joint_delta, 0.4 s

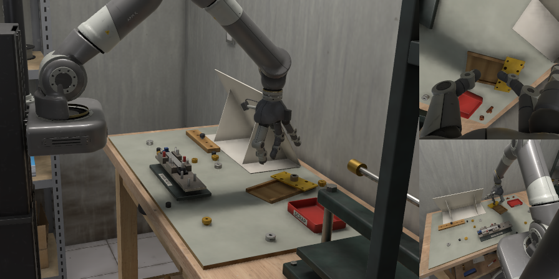R joints -1 42 0 93 -14 53 -51, 653 11 123, 0 1 -100, 79 61 0, 35, tips 0 -30 175, 30 125 157, 0 28 178, -30 125 157. Torso joints 881. Base. Camera 55 -1498 707, 25 91 -32, 97 -25 3

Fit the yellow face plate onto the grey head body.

R496605495318474589482501t500500500i500500500m500500500r500500500 B500500500
